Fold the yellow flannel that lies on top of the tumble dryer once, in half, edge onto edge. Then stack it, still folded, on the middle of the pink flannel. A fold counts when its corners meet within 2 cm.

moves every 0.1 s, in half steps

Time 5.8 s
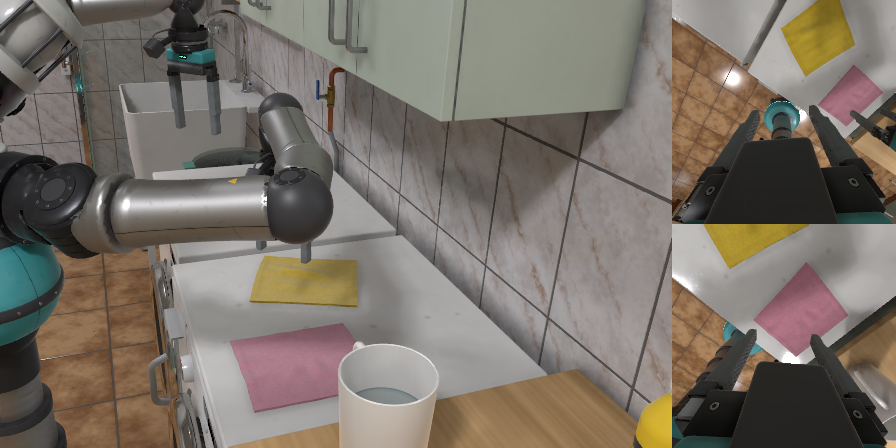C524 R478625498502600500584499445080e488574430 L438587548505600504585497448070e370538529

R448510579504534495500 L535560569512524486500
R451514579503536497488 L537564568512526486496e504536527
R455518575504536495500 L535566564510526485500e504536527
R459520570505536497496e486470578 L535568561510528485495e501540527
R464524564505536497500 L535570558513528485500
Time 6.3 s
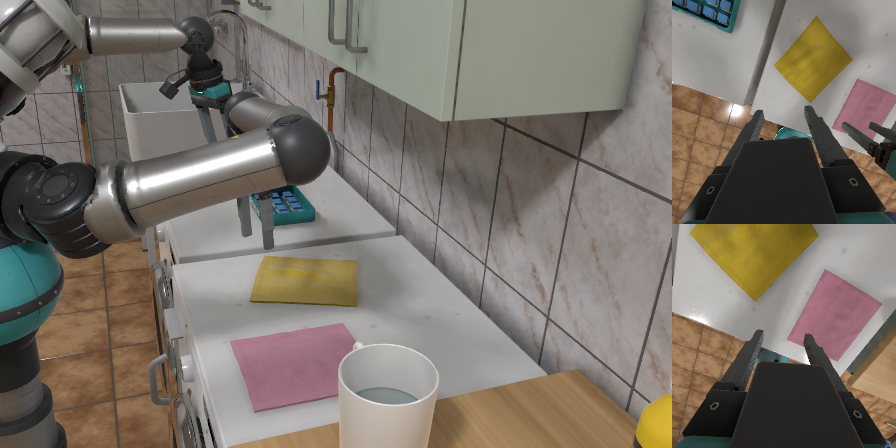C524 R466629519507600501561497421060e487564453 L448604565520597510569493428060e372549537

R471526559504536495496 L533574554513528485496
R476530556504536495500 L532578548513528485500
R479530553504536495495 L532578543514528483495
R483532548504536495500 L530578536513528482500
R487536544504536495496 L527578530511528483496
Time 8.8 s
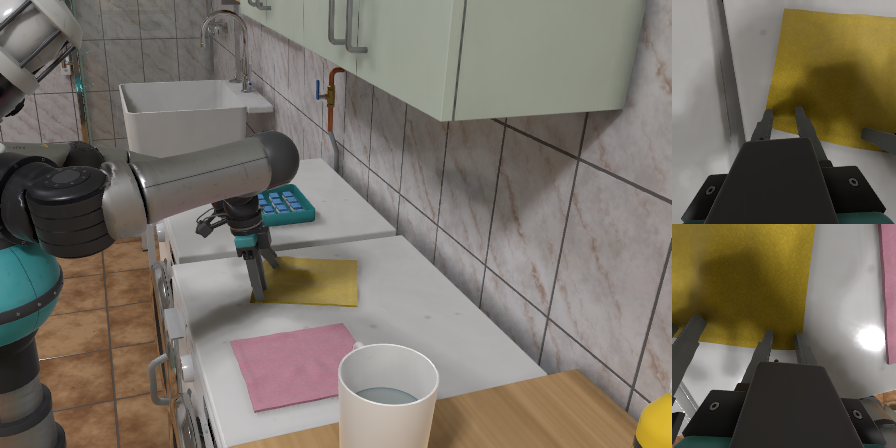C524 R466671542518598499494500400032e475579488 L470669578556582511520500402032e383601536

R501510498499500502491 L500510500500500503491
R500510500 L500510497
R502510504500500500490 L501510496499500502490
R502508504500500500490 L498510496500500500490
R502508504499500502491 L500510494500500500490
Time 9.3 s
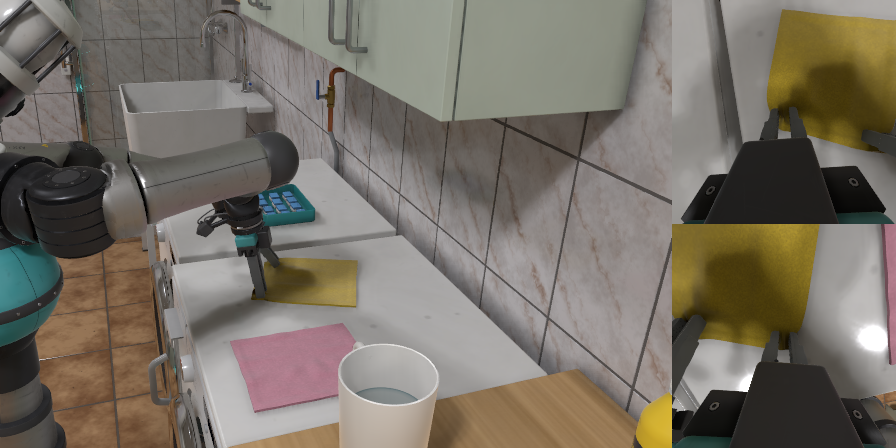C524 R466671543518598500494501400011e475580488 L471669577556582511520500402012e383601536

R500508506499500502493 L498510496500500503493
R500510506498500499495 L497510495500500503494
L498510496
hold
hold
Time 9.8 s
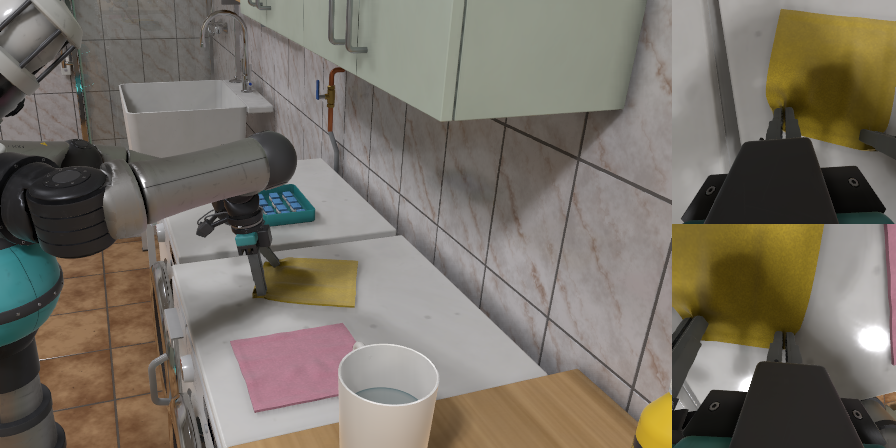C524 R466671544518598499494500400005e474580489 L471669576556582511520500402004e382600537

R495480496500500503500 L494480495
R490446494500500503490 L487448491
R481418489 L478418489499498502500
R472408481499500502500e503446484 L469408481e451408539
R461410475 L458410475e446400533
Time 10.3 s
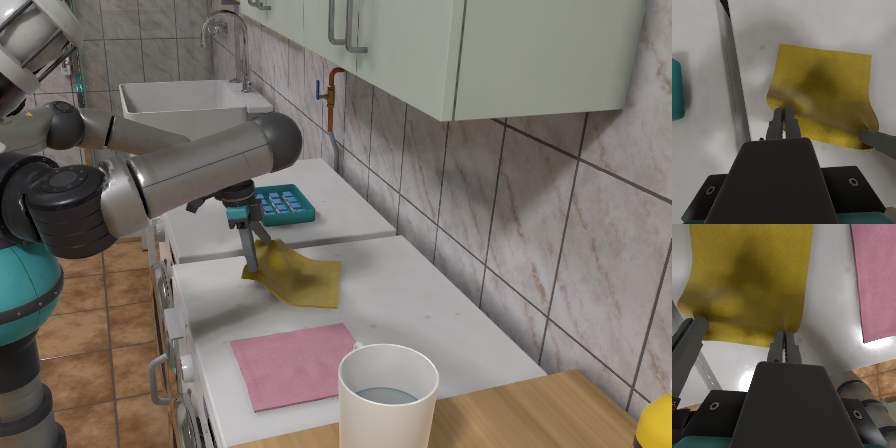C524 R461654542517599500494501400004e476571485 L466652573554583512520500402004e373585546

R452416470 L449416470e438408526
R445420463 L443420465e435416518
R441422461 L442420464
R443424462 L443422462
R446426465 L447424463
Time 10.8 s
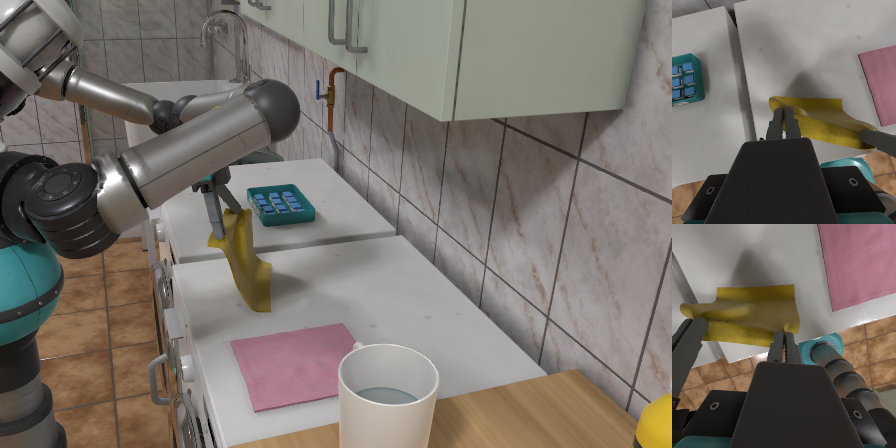C524 R446632532516599500494501400004e476558480 L451631563554583511520500402004e356562550

R473434470 L475432471
R508450478 L508446478
R547494488 L546494486e543498487
R570538494 L572538493
R581564498e526532472 L579564496
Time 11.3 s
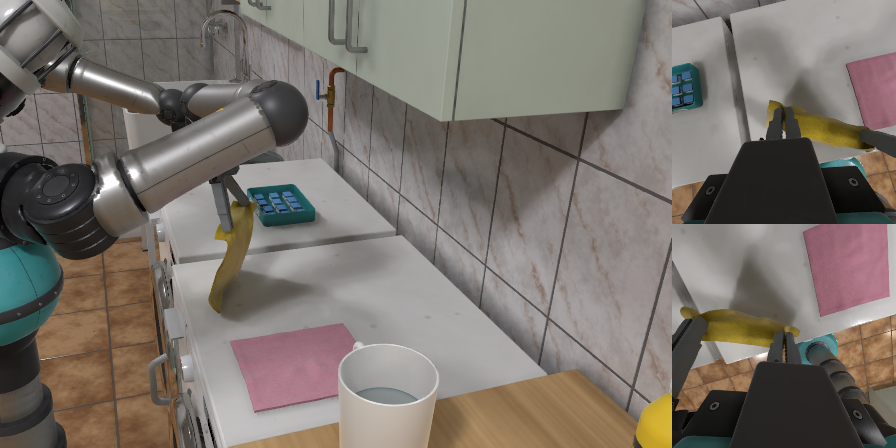C524 R454630528516599499494500400004e479557473 L459628559554584511520500402004e360559548

R579570496e524534475 L578568495
R576568497 L575570495
R575568495 L575568495
R571560497 L571560497
R559552495 L559552498
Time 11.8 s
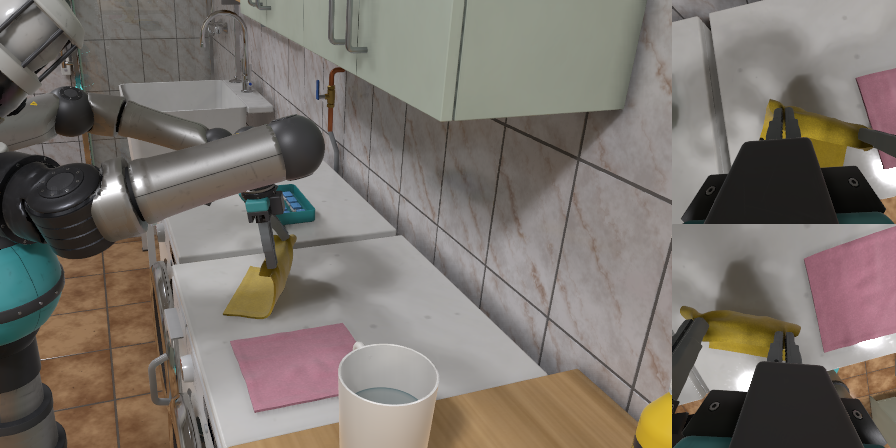C524 R474647526516599499494500400004e485567466 L479645558554584510520499402004e380577541

R528550498 L527550499
R494554500 L494554500
R471554504 L472554505e486508514
R465550504e498512514 L466552503e481504516
R465544501e491510529 L465544501e478504520
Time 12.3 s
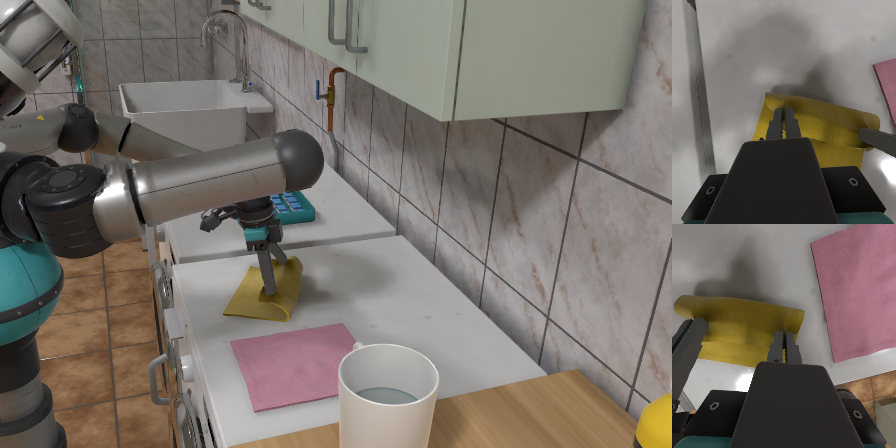C524 R471661526516599499494500400004e485573470 L476659558554583511520500402004e382584540

R466536503 L466536500
R477520502 L477520502
R493506499
hold
hold
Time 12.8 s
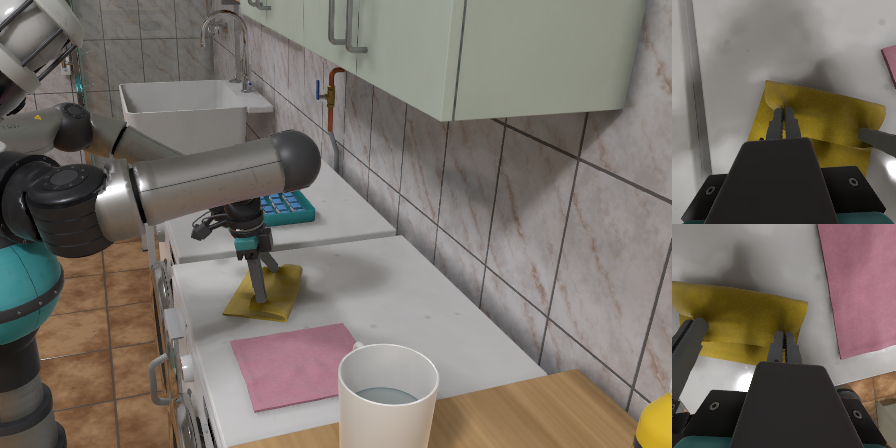C524 R467665527516599499494500400004e483575473 L472663558554583511520500402004e379585542

R484500507500506500500 L485502508500504500500
R467500514500510500500 L470502514500508500500
R458502519498512499500 L463502519500512500500
R456506521498512499500 L464504517500512500500
R460512519500510500500 L467512508499510502500
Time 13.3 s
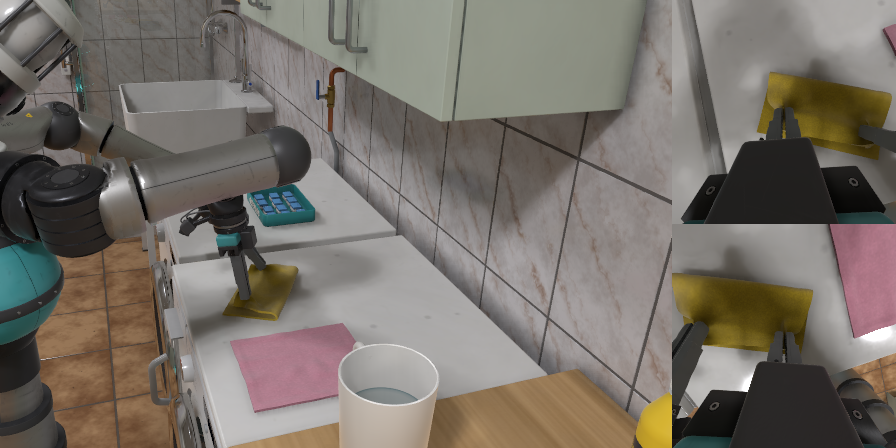C524 R458666531517599497485500401004e480575481 L464664562555583507512500401004e372585547

R466518518502506501500 L469520503500508500500
R480526514 L481526494500504500500
R492528512500502500511 L494528492500500500511
R499518502 L501520498
R499508492500500500517 L498508512500500500518
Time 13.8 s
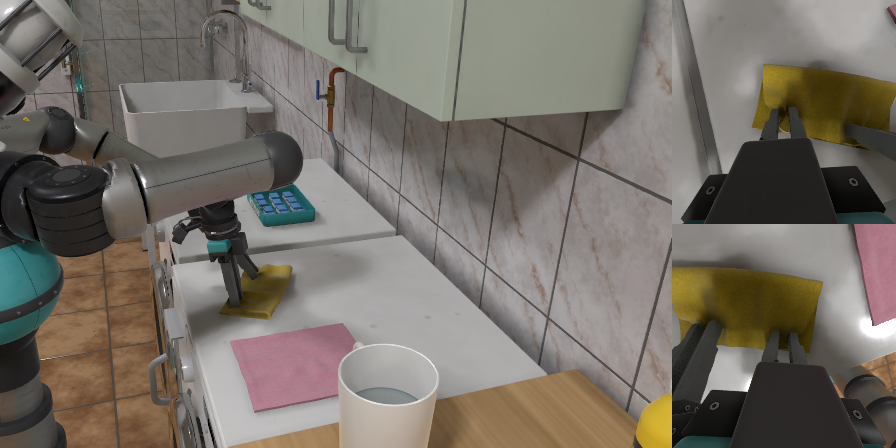C524 R454671533517599497483500401018e477579486 L461669562556583505510500400018e368588548

R499506483 L496506515
R498506480499500502515e506492490 L497508516500500503515
R498506477 L497506519
R498506480 L497506516
R500504487 L497506513
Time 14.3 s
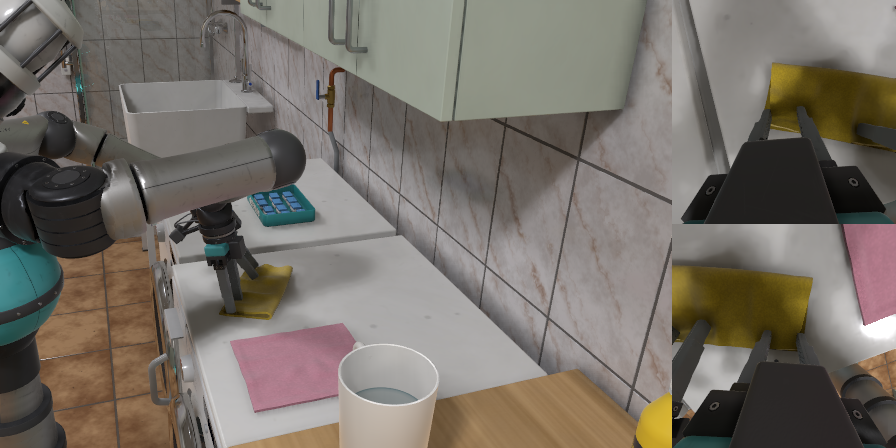C524 R454671530516599498483501401038e478578484 L461669565555583505509500400038e368590549

R501502490 L497498510
R501496493 L498474509e500476503
R501488496498500499497 L497444510500500500510e489454507
R504480498500500500496e498492499 L486422520e476450513
R509480502500500500490 L472418536500500500512
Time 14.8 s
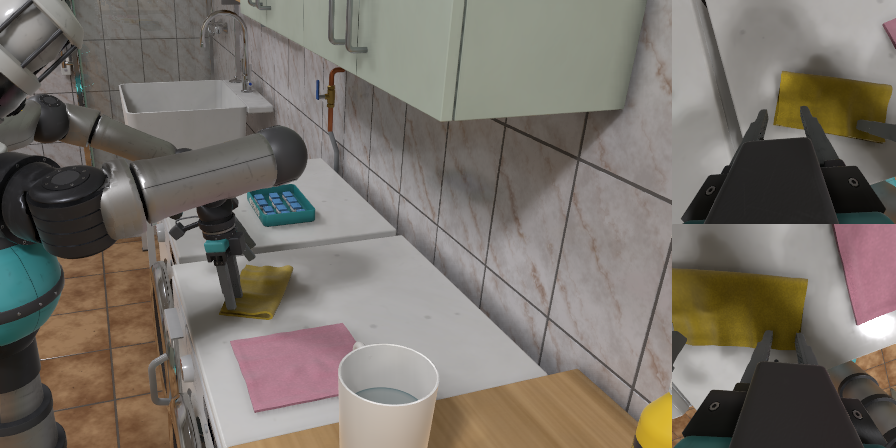C524 R454668529516599497483500401029e478576483 L458656569555583505510500400052e365583550

R519486506 L460426553
R526494509500500500509 L451438564500500500505
R528498508 L449456567
R523500507 L455470559
R515500504 L473486535
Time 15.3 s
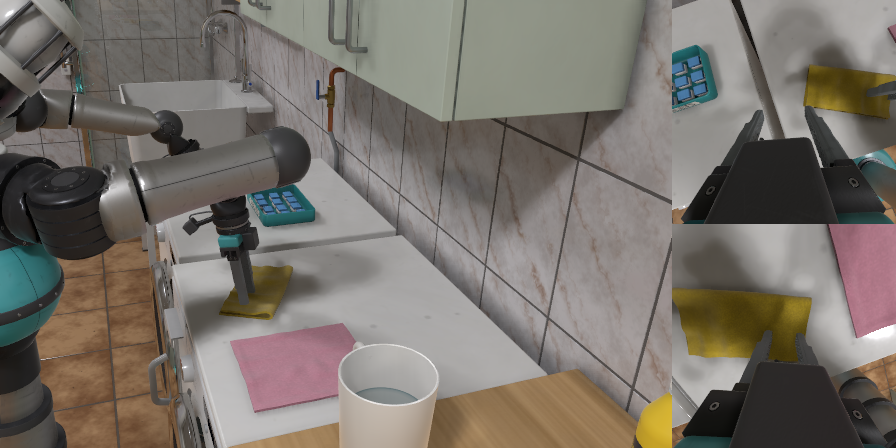C524 R460667531516599497483500401035e480576481 L446643584555583505510500400061e353579554

L491496511
hold
hold
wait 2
R500506500
R499516502
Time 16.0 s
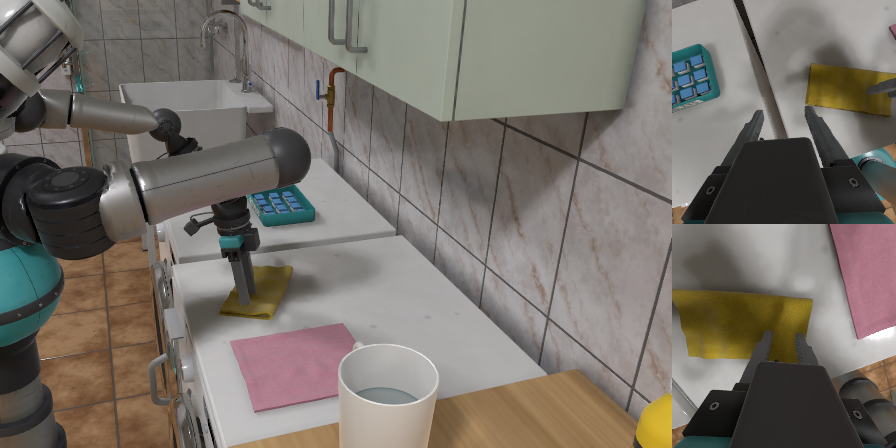C524 R460667531516599497483500401035e480576481 L446643585555583505509500400061e352579554

R496522502500498500500
R496524502
R497520500
R500514500
R499512502500500500490
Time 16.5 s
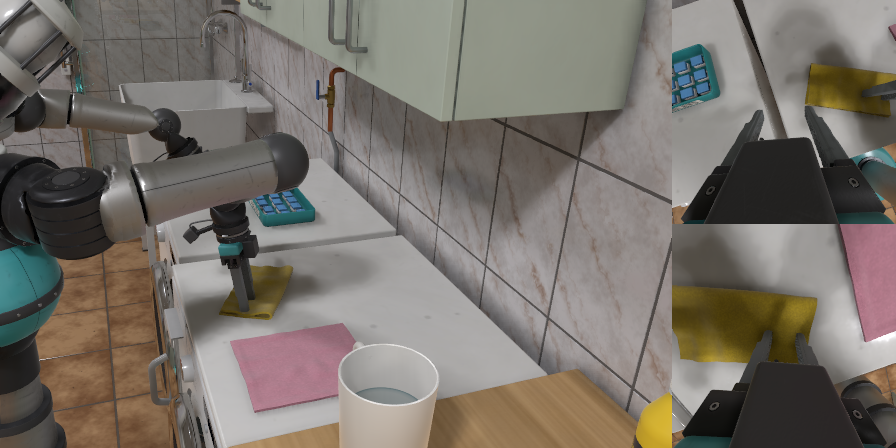C524 R460671531517599497484500401035e479578482 L445643585555583505510500400061e352579554

R499508504
R501508508499500502490
R502508507499500502490
R501506508502500501490
R502508507500500500492
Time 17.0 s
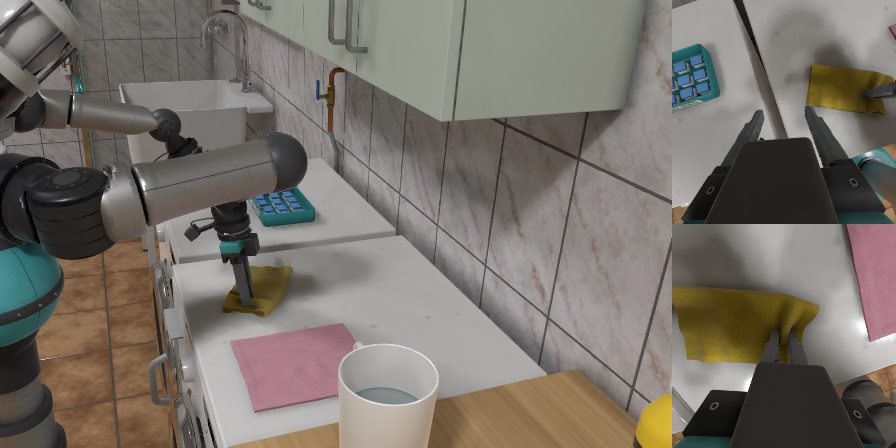C524 R460671533516599497484500401011e478579483 L446643585555583505510500400061e352579554

R500508506500500500493
R500508503500500500495
R502508501500500500495
hold
R500508500
R504492495500498500500
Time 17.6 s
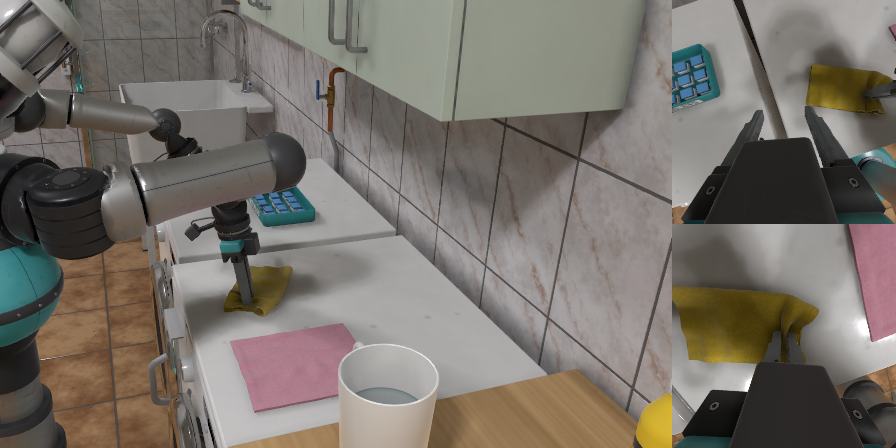C524 R460671534517599497484500401008e478579484 L446643585555583505510500400061e352579554

R512468489496494499500
R524444478491488498500
R533428468487482497500e514456465 L500500500
R544428454483478496500e514458462
R552436447481476494500e516466453
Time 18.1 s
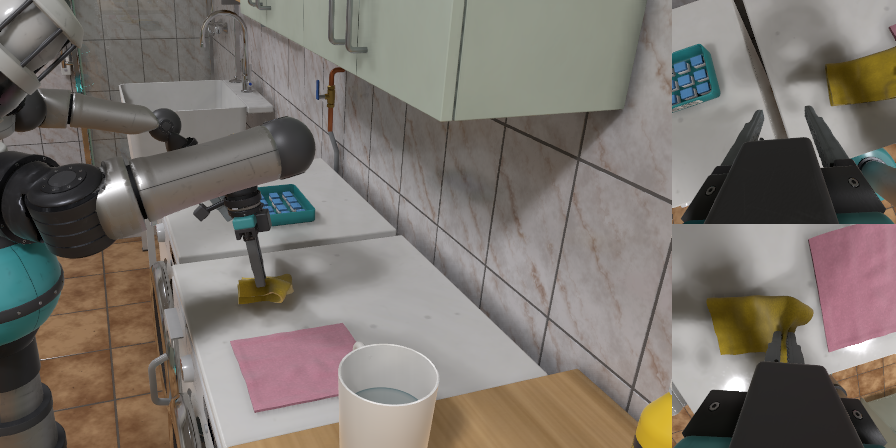C524 R469655526520597490499490401008e481571476 L446643585555583505510500400061e352579554

R560450441480476496500e516476450
R564462437479474497500e520496446
R568474435479472497500e521512444
R571482435480472499500
R565488432479476500500
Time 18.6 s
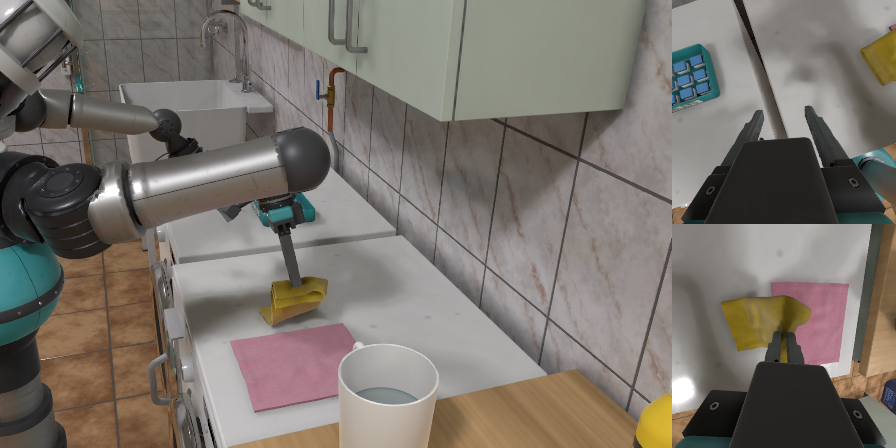C524 R487646508525594478523472407009e487570461 L446643585555583505509500400061e352579554

R554498428477480499500
R536518423477484496500
R519540422481492494500e509532465
R504550430484498494500
R495546444487500494500
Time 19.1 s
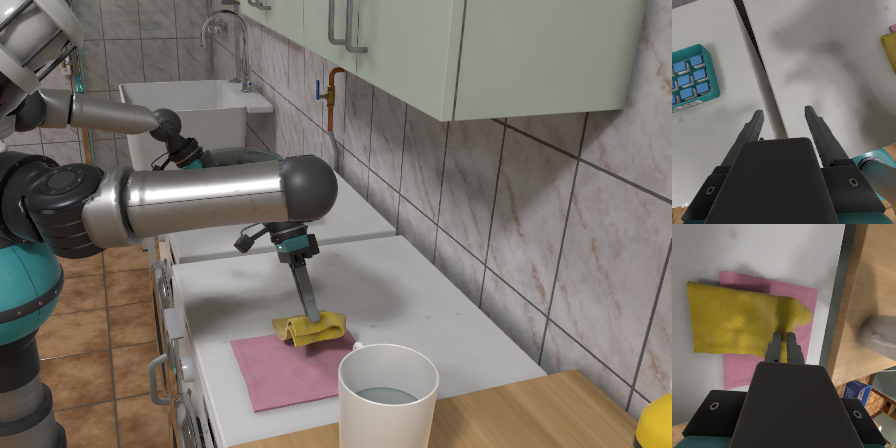C524 R493654489530588464530456415009e489576450 L446643585555583505509500400061e352579554

R493532465
R496516486496502499500
R500504497
R500500500
hold
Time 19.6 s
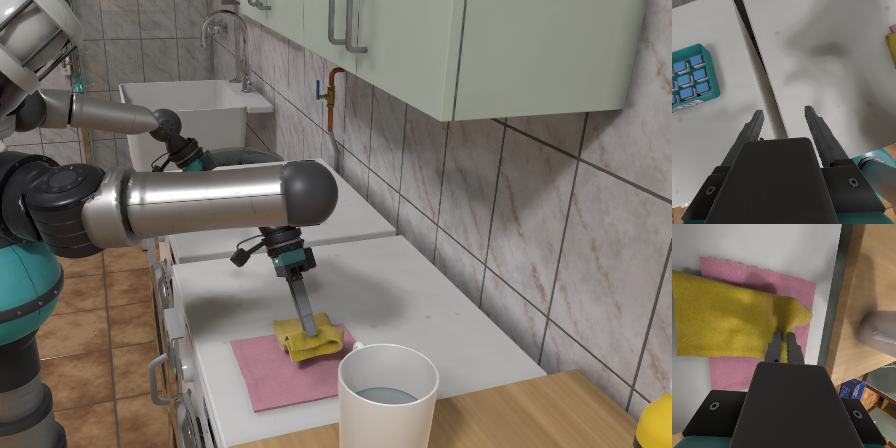C524 R492657486531587461529453417009e489577449 L446643585555583505510500400061e352579554

R498500493498506499500
R493502481496516499500
R489504470493526499500
R490506463490530499500
R492510459488524498500
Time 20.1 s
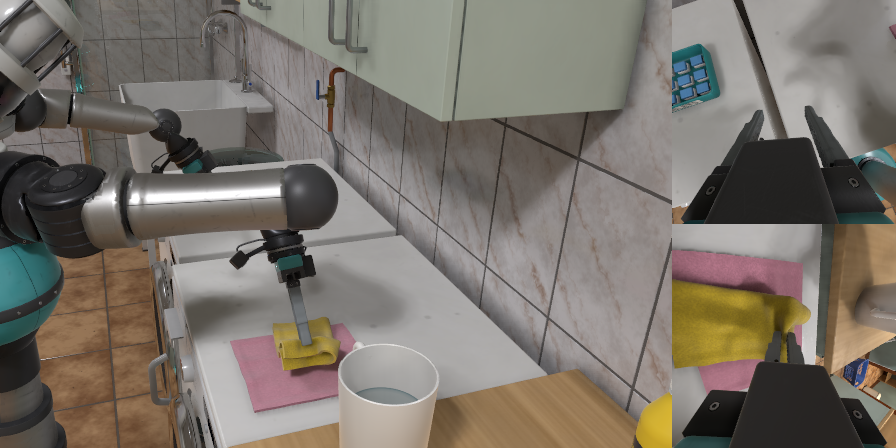C524 R490658479524584451512448416009e489578449 L446643585555583505510500400061e352579554

R497514458484512497500
R497518469486504498500
R498520493493500499500
R498520509
R498518512
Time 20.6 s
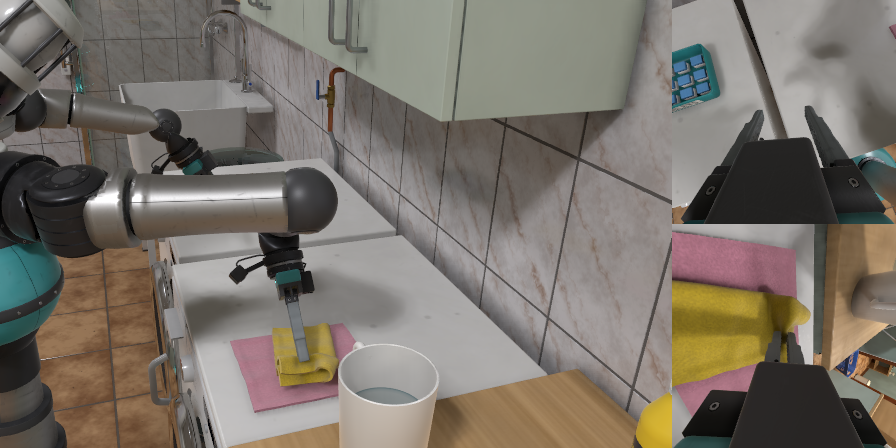C524 R490663475523580444509441420009e489581451 L446643585555583505510500400061e352579554

R498518509509500502500e502510488
R501516508524500502500e504516449
R500516506536500504500
R500514503541500504500
R500512503541500504500
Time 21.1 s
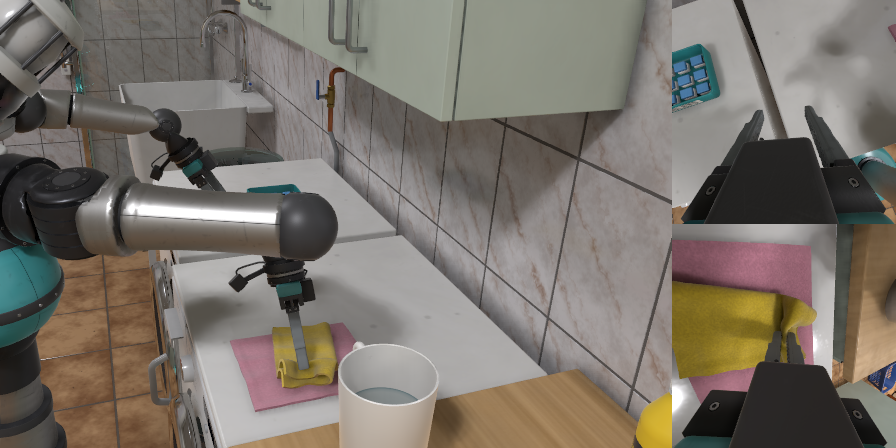C524 R489667476521592468510465407009e489584438 L446643585555583505509500400061e352580554

R500512500539500504500
R501510498539498504500
R503510500540500505500
R501508498530500505500
R500508500514500502500
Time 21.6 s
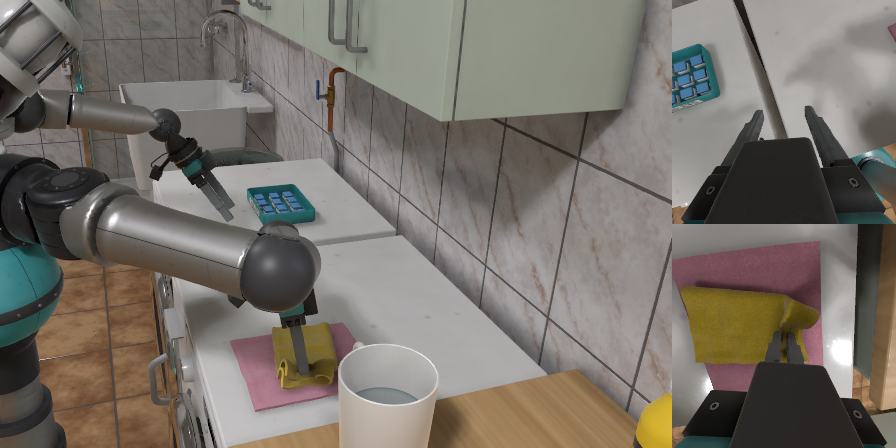C524 R489669476517598498511496401008e483588415 L445643585555583505509500400061e352580554

hold
hold
hold
R502508494502500501510
R502508488502500501517
R502508486
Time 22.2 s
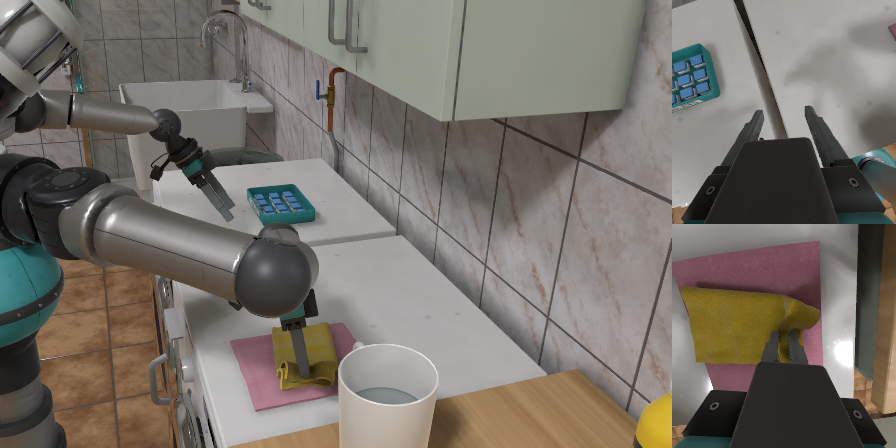C524 R490669476517598500511498401020e482588412 L446643585555583505510500400061e352580554

R502504486499500502516
R500502487
R500502487498500499513
R502502486
R502502488
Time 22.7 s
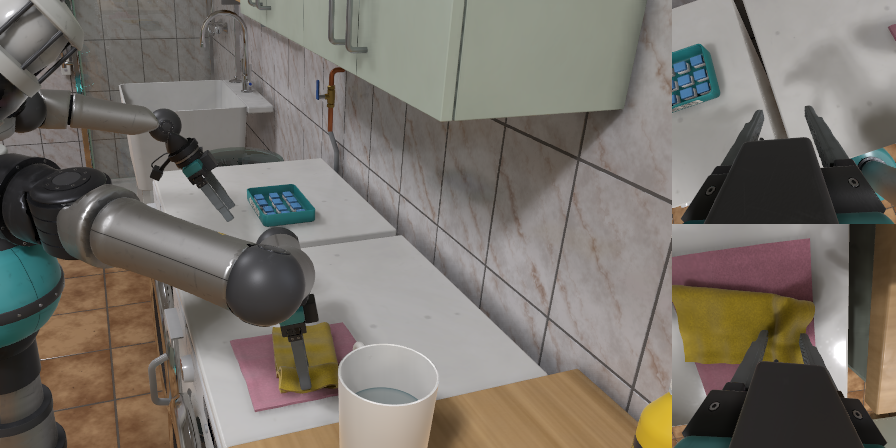C524 R490669472518598500511498401047e480589409 L446643585555583505510500400061e352580554

R501500493
R500496497
R497478497
R494458498500500500513
R486436501502500501500
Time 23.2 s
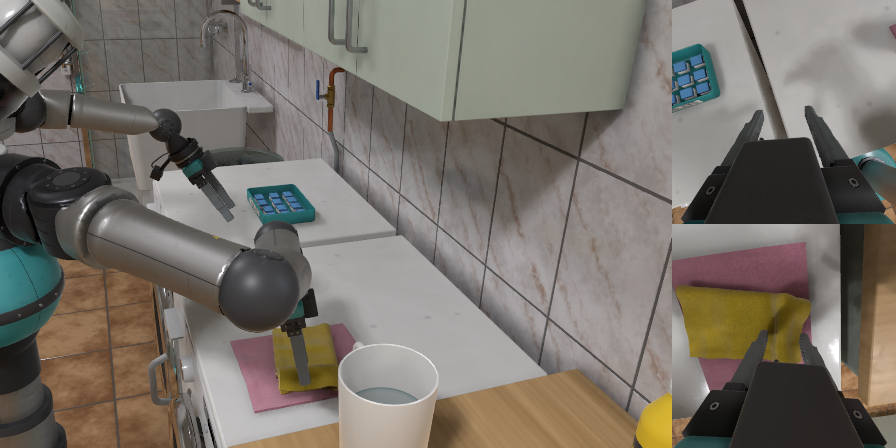C524 R489665471518598500511498401051e479589406 L446643585555583505510500400061e352580554

R479424506502500501520
R474426509503500500500
R474438509503500500500
R483464504502500501500
hold
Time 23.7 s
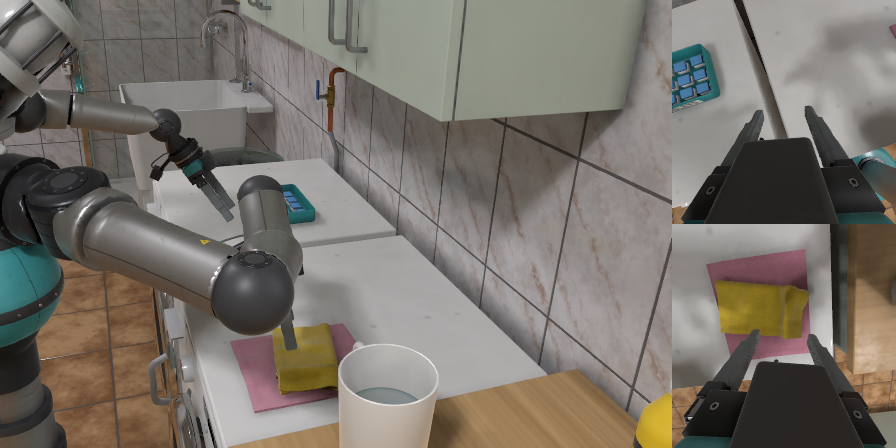C524 R483648473517598502511500401071e478589404 L446643585555583505510500400061e352580554

hold
hold
hold
hold
hold
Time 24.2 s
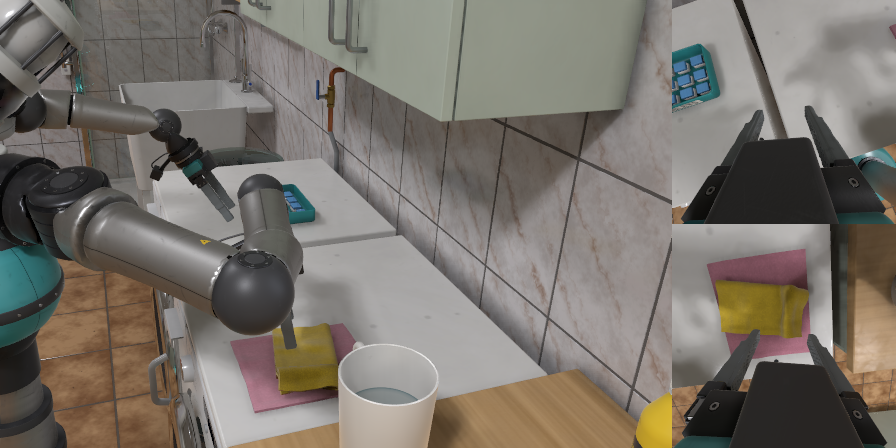C524 R483648473517599502511500401071e478589404 L446643585555583505510500400061e352580554

hold
hold
hold
hold
hold
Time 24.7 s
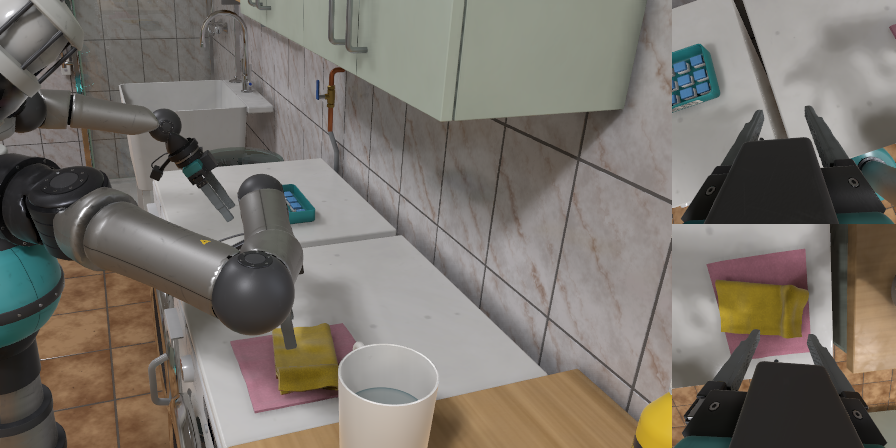C524 R483648473517599502511500401071e478589404 L446643585555583505510500400061e352580554

done
